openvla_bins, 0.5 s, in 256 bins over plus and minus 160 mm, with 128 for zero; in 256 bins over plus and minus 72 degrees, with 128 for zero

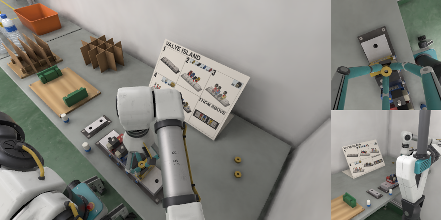R -79 181 622, -4 66 75, -100 -5 -1, 20, tips 0 -16 199, 16 8 199, -14 8 199. Base. Camera 696, 2 -66 -75

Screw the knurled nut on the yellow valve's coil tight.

128 128 128 125 176 182 8 128 128 128 128 128 128 128 128 128 128 128 128
